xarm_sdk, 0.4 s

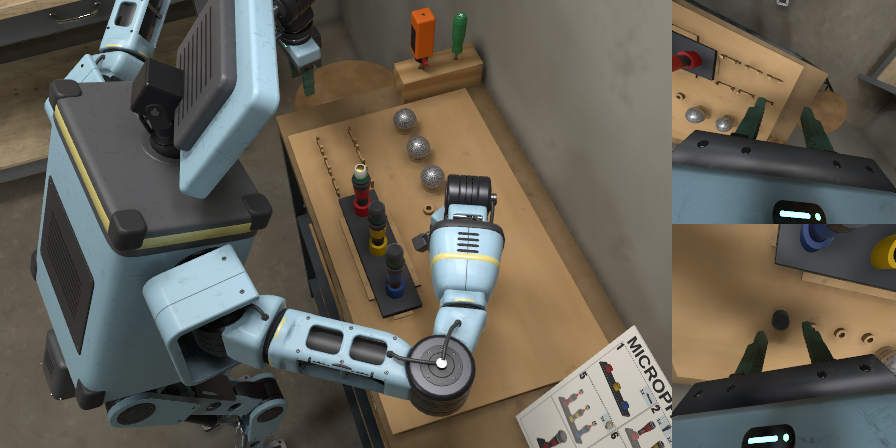R 496 -263 89, -1 0 -100, -21 98 0, 49. L 421 198 209, 0 0 -100, 1 100 0, 50. Base. Camera 23 -818 1291, 22 52 -83, 88 -48 -6
right.set_servo_cartesian([496.0, -262.9, 88.9, -179.9, -0.7, -167.8])
right.set_gripper_position(380)
left.set_servo_cartesian([420.8, 198.1, 208.8, 179.9, 0.1, 179.2])
left.set_gripper_position(385)
base.move(0.0, 0.0, 0.0)

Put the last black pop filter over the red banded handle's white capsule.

right.set_servo_cartesian([499.2, -268.4, 71.1, -179.7, -0.3, -165.5])
left.set_servo_cartesian([420.6, 198.3, 209.0, 179.9, 0.1, 179.2])
base.move(-0.1, 0.1, 0.0)
